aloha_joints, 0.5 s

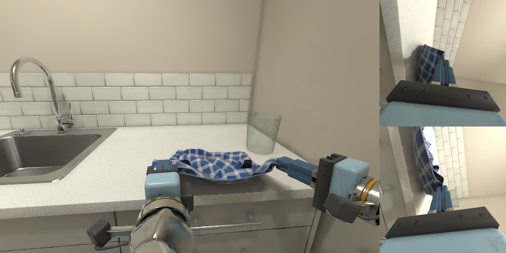R joints -35 45 51 73 31 29 23, 220 399 1005, -37 93 -7, -3 7 100, 3. L joints 6 -80 23 132 -89 92 -37, -48 410 1005, -6 100 0, 0 0 100, 3. Torso joints 242. Camera -21 94 1192, 9 95 -29, 100 -9 0
[0.110, -1.394, 0.396, 2.296, -1.556, 1.610, -0.645, 0.03, -0.616, 0.793, 0.899, 1.274, 0.540, 0.498, 0.408, 0.03, 0.242]

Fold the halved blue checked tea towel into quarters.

[0.106, -1.404, 0.396, 2.316, -1.556, 1.610, -0.637, 0.00, -0.603, 0.799, 0.913, 1.293, 0.540, 0.484, 0.395, 0.00, 0.252]
